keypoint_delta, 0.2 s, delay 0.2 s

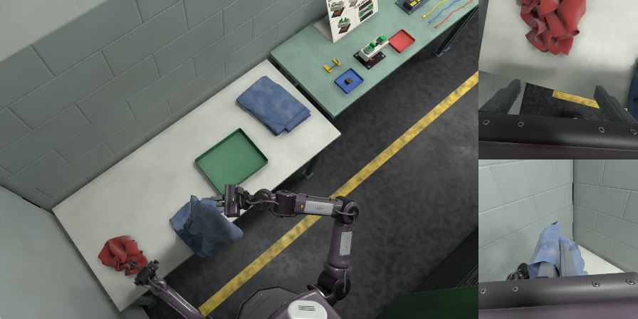R -104 1410 380, -97 26 2, 2 0 100, 6. L -432 2021 195, -21 96 17, 65 0 76, 110. Base. Camera 2206, 1 93 36, 100 -1 0

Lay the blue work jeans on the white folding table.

R499500501501498504501499495 L499500500501501501501501501 B465497500
